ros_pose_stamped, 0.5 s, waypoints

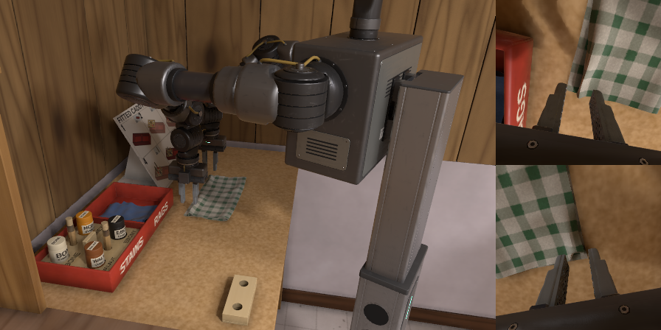R 597 -134 49, 0 -1 -100, 91 40 0, 25. L 495 99 52, 0 0 -100, -91 -41 0, 29. Base. Camera -251 913 683, 50 -76 -42, -83 -56 3
right_pose: {position: {x: 0.5973, y: -0.1339, z: 0.0491}, orientation: {x: 0.546, y: 0.838, z: -0.003, w: 0.002}}
right_gripper: {position: 0.0253}
left_pose: {position: {x: 0.4950, y: 0.0987, z: 0.0523}, orientation: {x: -0.839, y: 0.545, z: -0.001, w: 0.001}}
left_gripper: {position: 0.0294}
base: {forward: 0.0000, left: 0.0000, turn_left: 0.000}

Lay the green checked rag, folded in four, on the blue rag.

right_pose: {position: {x: 0.5566, y: -0.1179, z: 0.0936}, orientation: {x: 0.667, y: 0.744, z: 0.039, w: -0.016}}
right_gripper: {position: 0.0363}
left_pose: {position: {x: 0.5091, y: 0.0688, z: 0.0951}, orientation: {x: -0.931, y: 0.366, z: -0.002, w: 0.000}}
left_gripper: {position: 0.0365}
